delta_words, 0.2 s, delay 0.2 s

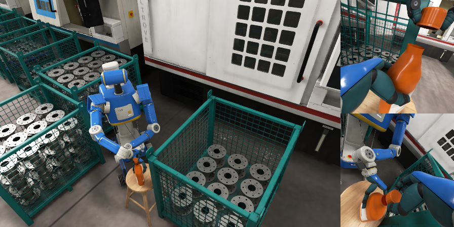R -355 1413 1183, 0 100 0, 56 0 83, 30, tips 15 21 124, 24 67 125, 5 66 125. L -354 1576 1195, -1 57 -82, -100 0 1, 58, tips 15 -9 125, 21 -83 126, 4 -82 126. Base. Camera 2148, -4 63 77, 100 6 0

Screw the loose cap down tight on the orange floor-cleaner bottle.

R right 0 close 15t503531490i497482494m500486494 L left 1 tipaway 0 close 17t502467494i499519497m500510497 B500500500
